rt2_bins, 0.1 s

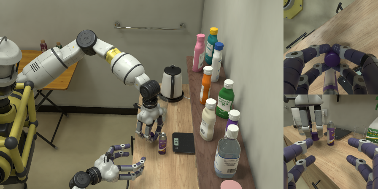R 675 -24 106, 81 56 -18, 57 -82 0, 101, tips 29 -63 234, 29 63 234, -29 63 234, -29 -63 234. L 783 163 76, 1 0 -100, 69 72 0, 3, tips 30 16 232, 29 -13 231, -29 -8 231, -29 12 232. Camera 603 -1270 1439, 7 80 -59, 100 -9 0

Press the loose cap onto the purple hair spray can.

0 128 128 128 128 128 128 128 128 128 128 128 128 128 128 128 128 128 128 128 128 128 135 128 128 128 255 128 128 128 128 128 128 128 128 128 128 128 128
